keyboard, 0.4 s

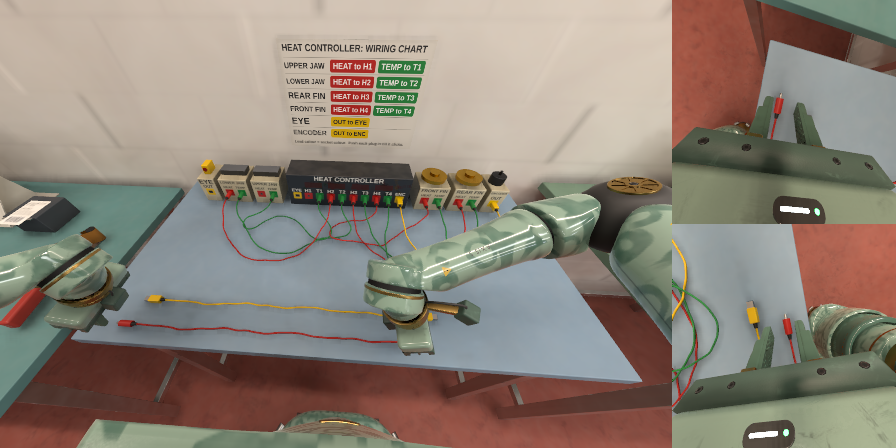R 167 466 142, 42 91 -2, -6 1 -100, 30. L -477 466 184, -43 90 4, 5 -2 100, 30. Base. Camera 536, 0 73 68, 100 0 0

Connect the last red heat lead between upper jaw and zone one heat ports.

R> d2 f45 x3 L> d3 f45 s2 e1 x3
